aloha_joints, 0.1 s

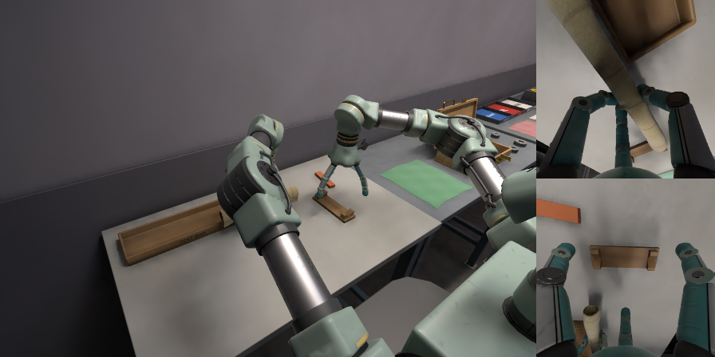R joints 109 37 -97 86 -115 117 37, 544 -229 93, 0 0 -100, -88 47 0, 142, tips 0 -83 146, 71 41 147, -71 41 146. L joints 114 -1 -122 52 -82 94 13, 621 11 68, 7 0 -100, 100 -4 7, 21, tips 0 26 148, 8 -12 143, -8 -12 143. Torso joints 254. Base. Camera 47 394 618, 68 -48 -55, -56 -83 2
[1.984, -0.013, -2.135, 0.916, -1.430, 1.634, 0.230, 0.15, 0.000, 0.026, 0.148, 0.008, -0.012, 0.143, -0.008, -0.012, 0.143, 1.909, 0.652, -1.697, 1.501, -2.003, 2.049, 0.651, 1.00, 0.000, -0.083, 0.146, 0.071, 0.041, 0.147, -0.071, 0.041, 0.146, 0.254, 0.000, 0.000, 0.000]

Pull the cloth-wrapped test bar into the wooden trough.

[1.988, 0.013, -2.140, 0.929, -1.439, 1.622, 0.221, 0.14, 0.000, -0.012, 0.126, -0.018, 0.011, 0.118, 0.018, 0.011, 0.119, 1.909, 0.653, -1.697, 1.503, -2.003, 2.049, 0.652, 1.00, 0.000, -0.083, 0.146, 0.071, 0.041, 0.147, -0.071, 0.041, 0.146, 0.254, 0.000, 0.000, 0.000]
